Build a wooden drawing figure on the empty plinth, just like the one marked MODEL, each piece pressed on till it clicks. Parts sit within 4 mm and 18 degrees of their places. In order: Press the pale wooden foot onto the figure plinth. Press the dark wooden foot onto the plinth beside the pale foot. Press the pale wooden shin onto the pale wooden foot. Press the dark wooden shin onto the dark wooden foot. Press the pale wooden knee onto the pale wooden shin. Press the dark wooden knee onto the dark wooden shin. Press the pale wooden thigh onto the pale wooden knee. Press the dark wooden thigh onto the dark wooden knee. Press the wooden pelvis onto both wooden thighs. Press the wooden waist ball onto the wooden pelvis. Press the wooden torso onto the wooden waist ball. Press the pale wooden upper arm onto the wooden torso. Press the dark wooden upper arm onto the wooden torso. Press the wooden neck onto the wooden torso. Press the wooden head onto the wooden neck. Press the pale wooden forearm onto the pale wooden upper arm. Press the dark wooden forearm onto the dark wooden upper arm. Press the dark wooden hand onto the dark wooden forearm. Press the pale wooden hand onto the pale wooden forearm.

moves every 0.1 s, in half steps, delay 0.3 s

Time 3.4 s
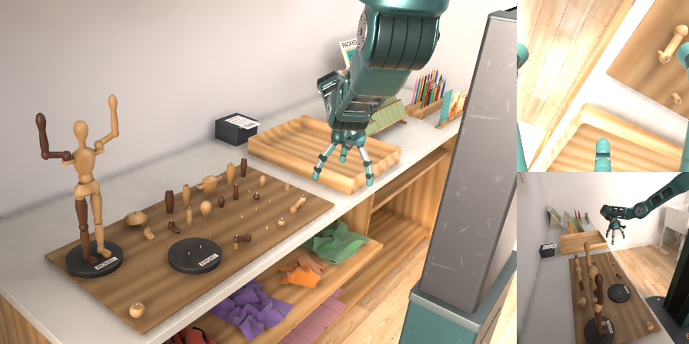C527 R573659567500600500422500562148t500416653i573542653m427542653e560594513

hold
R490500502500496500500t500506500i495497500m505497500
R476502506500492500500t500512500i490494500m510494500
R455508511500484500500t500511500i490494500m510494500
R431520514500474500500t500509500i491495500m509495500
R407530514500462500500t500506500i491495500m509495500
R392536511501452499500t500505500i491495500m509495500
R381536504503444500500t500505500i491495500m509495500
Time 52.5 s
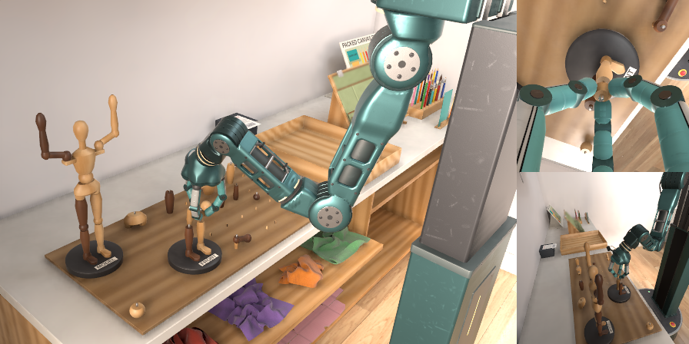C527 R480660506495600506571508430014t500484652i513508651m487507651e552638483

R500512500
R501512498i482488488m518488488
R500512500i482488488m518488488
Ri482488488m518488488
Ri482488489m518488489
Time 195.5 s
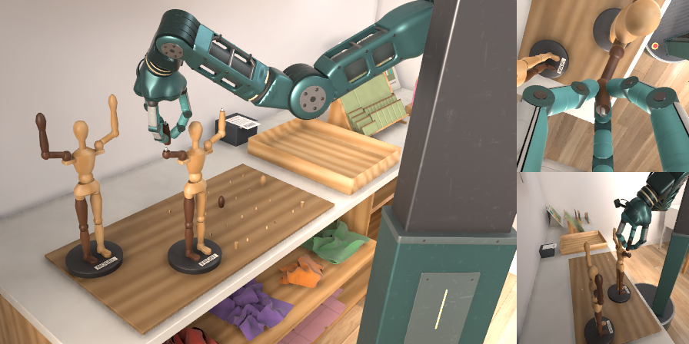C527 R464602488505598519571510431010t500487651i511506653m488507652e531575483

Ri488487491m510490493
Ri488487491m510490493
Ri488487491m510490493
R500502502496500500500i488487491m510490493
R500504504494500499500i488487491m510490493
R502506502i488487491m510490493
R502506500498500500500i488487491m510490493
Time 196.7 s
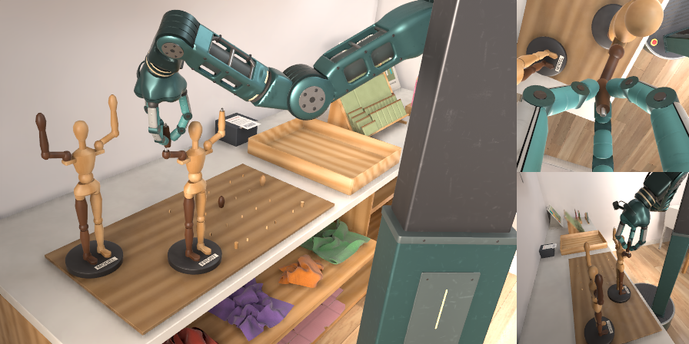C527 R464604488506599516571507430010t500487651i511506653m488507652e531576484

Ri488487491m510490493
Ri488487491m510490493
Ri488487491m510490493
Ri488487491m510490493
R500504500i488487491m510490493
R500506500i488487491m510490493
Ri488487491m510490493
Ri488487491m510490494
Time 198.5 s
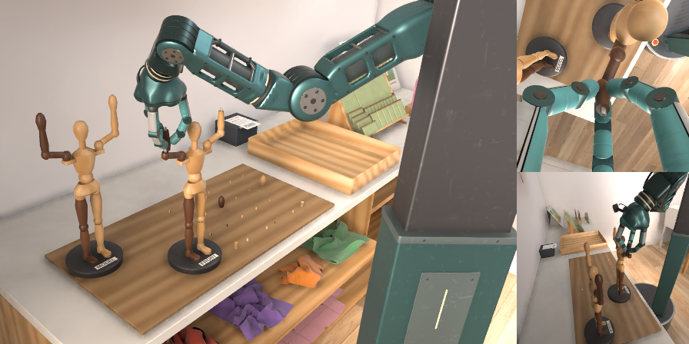C527 R464606488505599516571508430010t500487651i511506652m488507652e532577484

Rt500516491i482483486m516486489
Ri482483486m516486489
Ri482483486m516486489
R502508502i482483486m516486489
Ri482483486m516486489
Ri482483486m515486489
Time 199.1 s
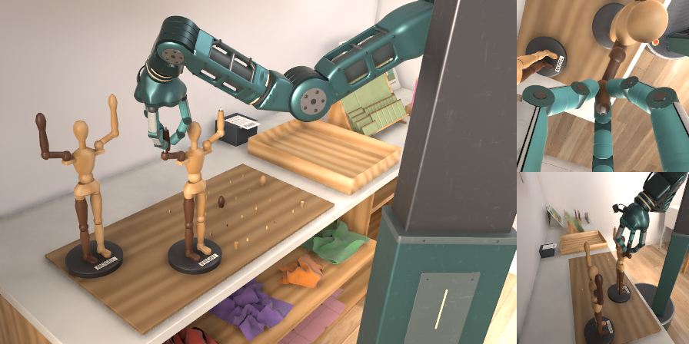C527 R464606488505599516571508430010t500487651i511506652m488507651e532577484

Ri482483486m515486490
Ri482483486m515486490
Ri482483486m515486490
Ri482483486m515486490
Ri482483486m515486490
R502500502i482483486m515486490
R502494502i482483486m515486490
R500488500i482483486m515486490
R498484500t500517491i482483486m515486490
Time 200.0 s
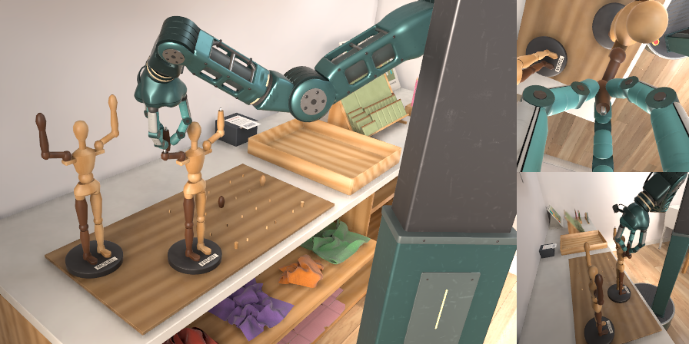C527 R464606488505599516571508430010t500487651i511506652m488507651e532577484

R500480500i482483486m515486489
R502480500i482483486m515486489
R502482500i482483486m515486489
R500486500i482483486m515486489
R500492500i482483486m515486489
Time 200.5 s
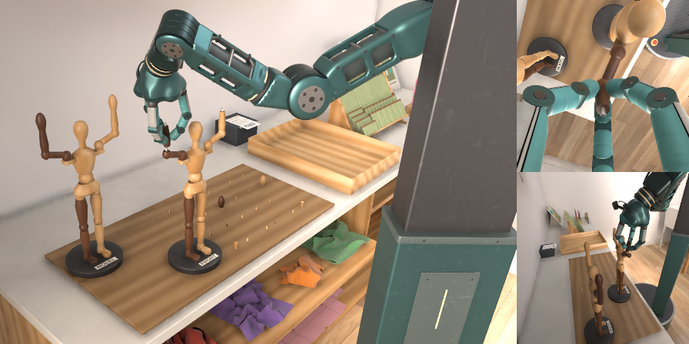C527 R464603489506599516571507430010t500487651i511506652m488507652e531575484

R500496500i482483486m515486489
Ri482483486m515486489
Ri482483486m515486489
Ri482483486m515486489
Ri482483486m515486489
R500502498496500500500i482483486m515486489
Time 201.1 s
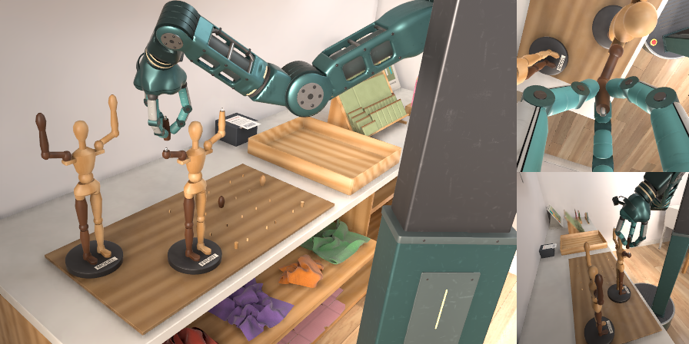C527 R464600488506599516571507430010t500487651i511506652m488507652e530574484

R500504496492500503500i482483486m515486489
R500504496488500503500i482483486m515486489
R500504496488500503500i483483486m515486489
R500502496490500503500i483483486m515486489
R502504498492500501500i483483486m515486489
R502502498494500501500i483483486m515486489
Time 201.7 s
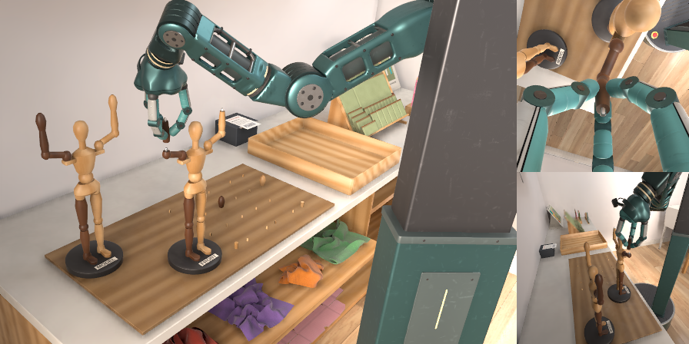C527 R464601487504599510571504430010t500487651i511506652m488507652e530575485

Ri483483486m515486489
R500500500i483483486m515486489
Ri483483486m515486489
Ri483483486m515486489
R500508504i483483486m515486489
R503514506i483483486m515486489
R502514502i483483486m515486489
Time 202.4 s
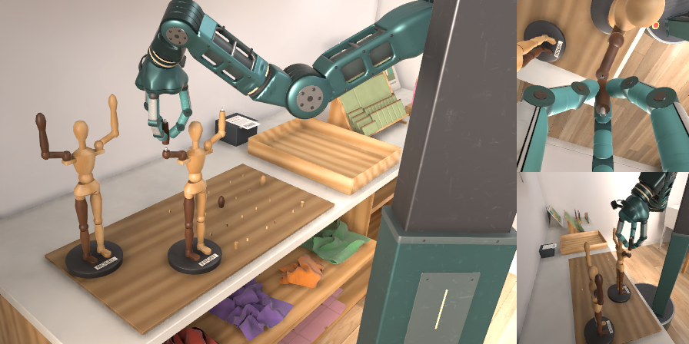C527 R464602487503600505571501430010t500487651i511506652m488507652e531576486

R500508498i483483486m515486489
R500506496i483483486m515486489
R500506496i483483486m515486489
R500506498i483483486m515486489
R500504500i483483486m515486489
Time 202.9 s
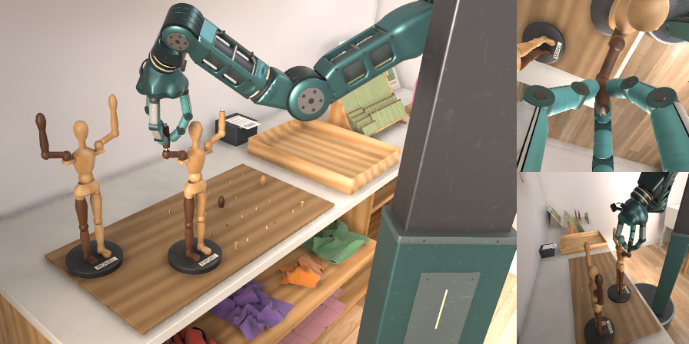C527 R464604487503600505571501430010t500487651i511506652m488507652e531577487

Ri483483486m515486489
Ri483483486m515486489
Ri483483486m515486489
Ri483483486m515486489
Ri483483486m515486489
R500504500i483483486m515486489
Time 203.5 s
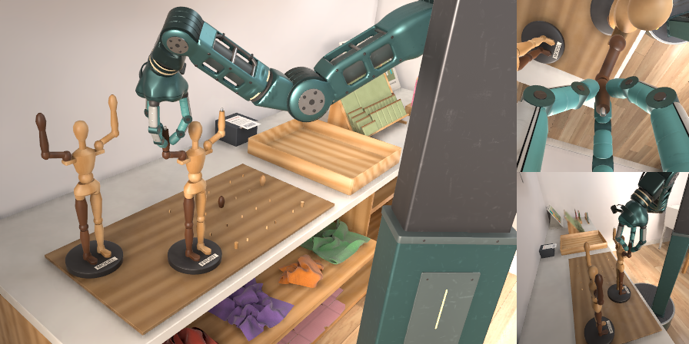C527 R464605487503600505571501430010t500487651i511506652m488507652e532578487

R500506500t500517490i483483486m515486489
Ri483483486m515486489
Rt500517491i483483487m515486490
Ri483483487m515486490
Ri483483487m515485490
Ri483483487m515485490
R502504502i483483486m515485489
R502506502i483483486m515485489
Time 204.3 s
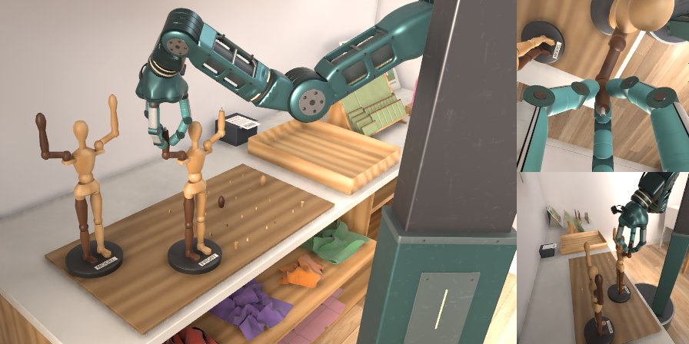C527 R464606487503600505571501430010t500487651i511506652m488507652e532578487

R500508500i483483486m515485489
R500508500i483483487m514485490
Ri483483487m514485490
Ri483483487m514485490
Ri483483487m515485490
Ri483483487m514485490
Rt500513494i486488491m512490493
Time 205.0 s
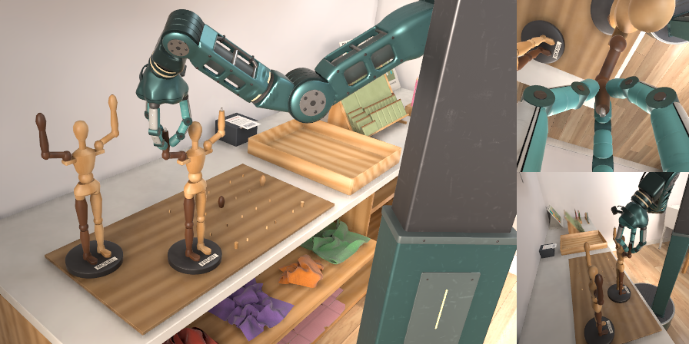C527 R464606487503600505571502430010t500487651i511506652m488507652e532578487

R500502502t500504498i495495497m504496498
R500496502t500499500i501500500m499500500
Rt500499500
Rt500499500i501501500m499501500
Rt500498499i501501499m498501499
R500496500t500495500i506503500m495503500
R502476500t500494500
R500452500t500496501
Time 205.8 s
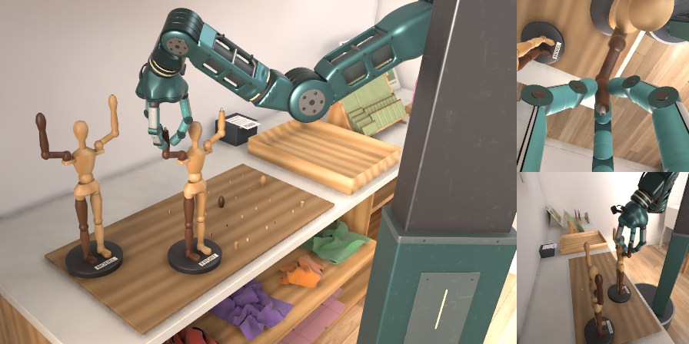C527 R464606487503600505571501430014t500484652i513507653m487508652e532578487

R498438502i502501500
R499440510t500497500i503502499m497502500
R500456526i503502500
R502478544t500498500
R504506570
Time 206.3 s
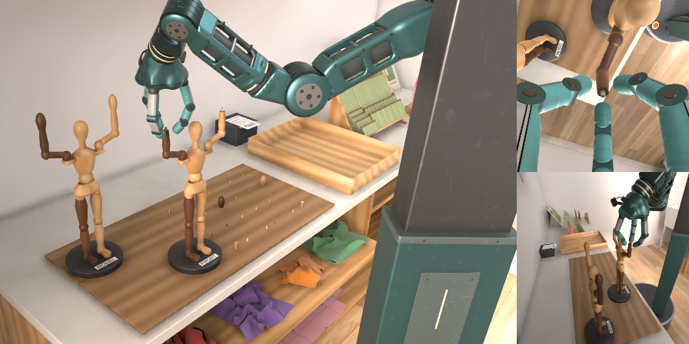C527 R464598487503600505571501430026t500478652i518511653m482510652e530574486

R506530588
R509550602498500500500
R511560607498500502500
R517568607
R523572602
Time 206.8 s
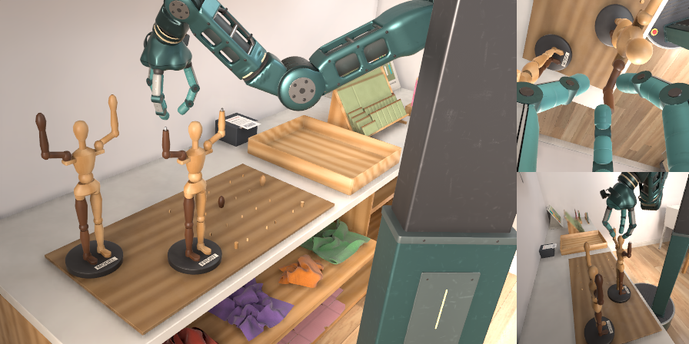C527 R464595501503600505571501430032t500476652i521512653m479512652e529575494

R529574598498500502500
R533576598
R538580593
R542582589
R543586583498500502500
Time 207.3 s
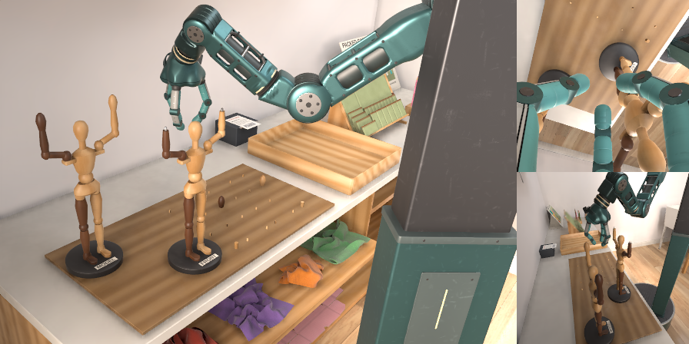C527 R469612528502600503571501430032t500476652i521512653m479512652e538588510

R543592577
R540598569
R537604561
R532612549498500502500
R527616538
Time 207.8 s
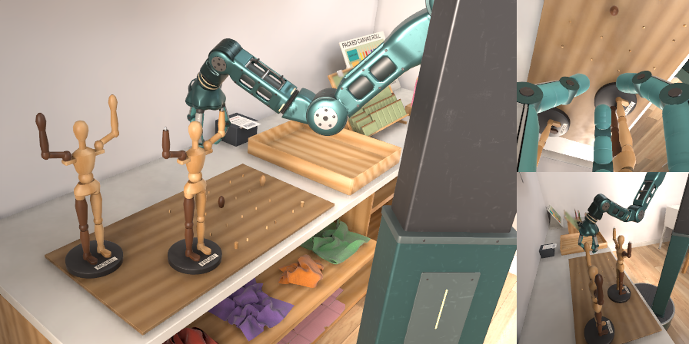C527 R481638553501600501571500430032t500476652i521512653m479512652e554600521

R520612526
R514602517
R507582507
R502558502500500502500
R498530500
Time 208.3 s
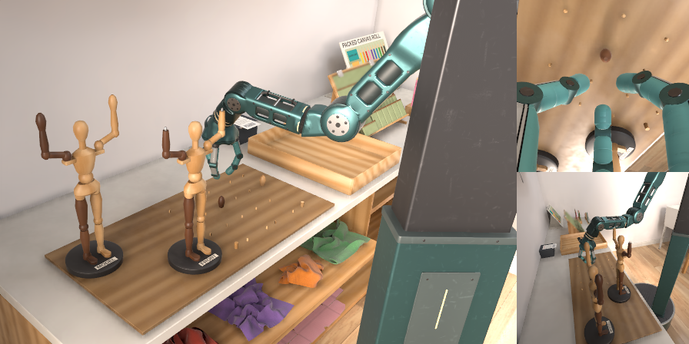C527 R488667564501600500571499430032t500476652i521512653m479512652e560603524

hold
hold
hold
R502518500
R502534500
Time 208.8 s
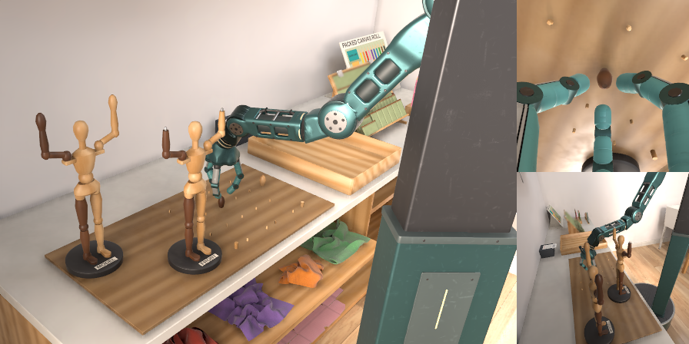C527 R489678565500600500571500430032t500476652i521512653m479512652e559602525

R502538498
R500530498t500502500i497498500m502499500
R500518500t500505500i495497500m504498500
R500508500
Rt500505500i495497499m504498500
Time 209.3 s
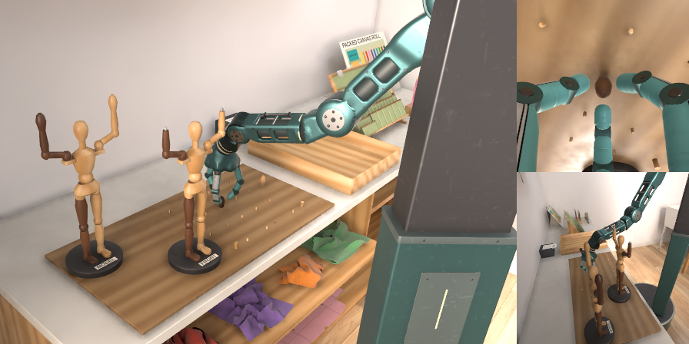C527 R489683564500600500571500430032t500476652i521512653m479512652e557601526

R500500500t500505500i495497500m504498500
Ri495497500m504498500
Rt500505500i498499500m504498500
Rt500503498i495497497m504498498
R500498500t500509495i487492492m512493493
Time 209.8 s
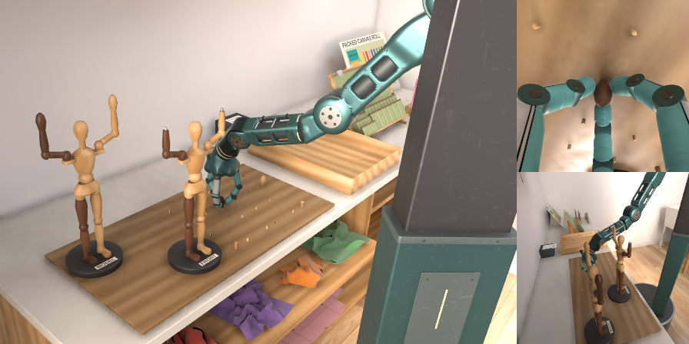C527 R489686564500600500571500430019t500483652i515509653m484509652e556600526

R500480500t500512494i483490490m515491491
R498456498i484491491
R495428492
R489408485t500512494i484491490m515491491
R477394472t500514493i482489489m517490490
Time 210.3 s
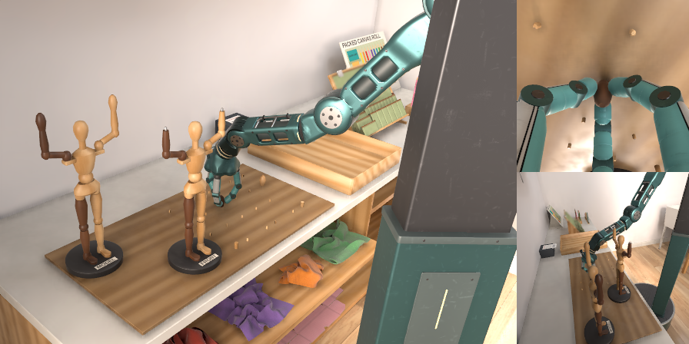C527 R489683564500600500571500430015t500485652i513508652m486508652e558602525

R466388459t500515492i480488487m519489488
R459388447t500516491i479488486m520489487
R455392442
R454398434500500500500i479488487
R456400430
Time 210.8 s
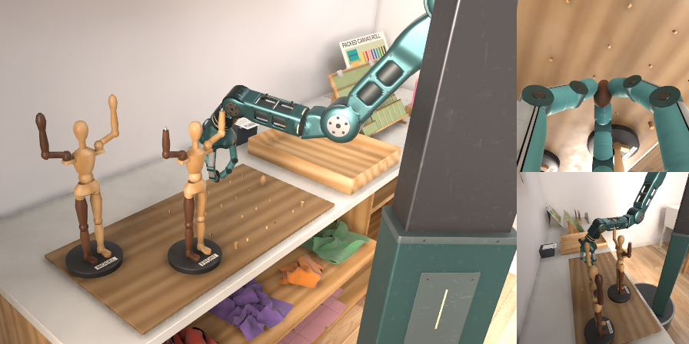C527 R483657557499600500571501430014t500485652i513507652m486508652e557602521

R457404423
R459406419
R463408417t500513493i482489489m517490490
R466410413t500511495i485491492m513492493
R474412408
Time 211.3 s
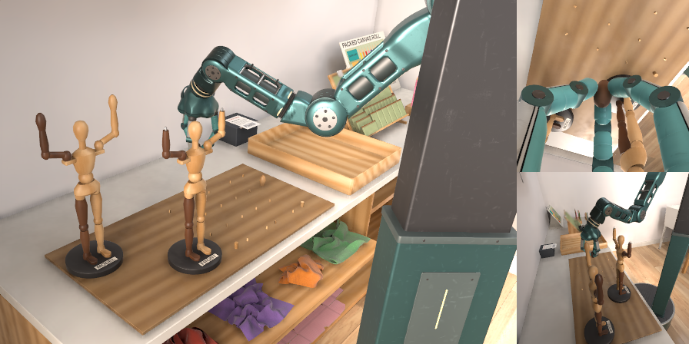C527 R473633541499600501571501430014t500485652i513507652m486508652e548597516

R480416405i485491492
R484418403498500498500m514492492
R487420401
R494426402
R498436406
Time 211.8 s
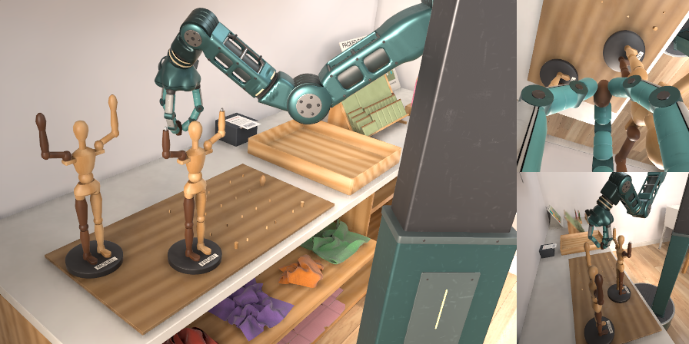C527 R464607515499600501571501430014t500485652i513507652m486508652e533583502

R501454420
R502470436
R503492462
R500508482
R499510494
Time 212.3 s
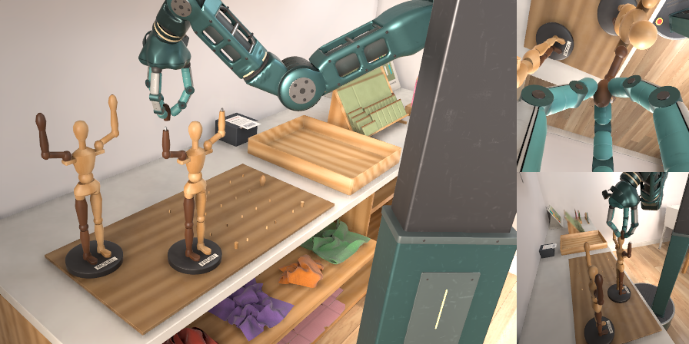C527 R463592493499600500571500430014t500485652i513507652m486508652e528574491

hold
hold
R506504501499500510500
R508506501498500518500
R508508503
